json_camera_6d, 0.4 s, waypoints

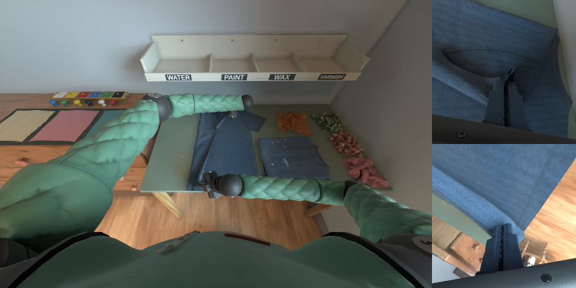R -74 194 705, -62 18 77, 28 96 -1, 2. L 47 -203 998, -61 18 77, 21 -90 38, 4. Base. Head 0 52. Camera 1481, 0 -61 -79
{"right": {"position": [-0.074, 0.194, 0.705], "rotation": [0.736, -0.209, 0.644, 0.279, 0.960, -0.006], "gripper": 0.002}, "left": {"position": [0.047, -0.203, 0.998], "rotation": [-0.763, -0.393, -0.513, 0.211, -0.902, 0.377], "gripper": 0.004}, "base": [0.000, 0.000, 0.000], "head": [0.001, 0.906]}

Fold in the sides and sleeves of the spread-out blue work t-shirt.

{"right": {"position": [-0.070, 0.202, 0.716], "rotation": [0.700, -0.161, 0.696, 0.216, 0.976, 0.009], "gripper": 0.000}, "left": {"position": [0.054, -0.189, 1.018], "rotation": [-0.740, -0.409, -0.534, 0.163, -0.879, 0.449], "gripper": 0.000}, "base": [0.000, 0.000, 0.000], "head": [0.001, 0.905]}
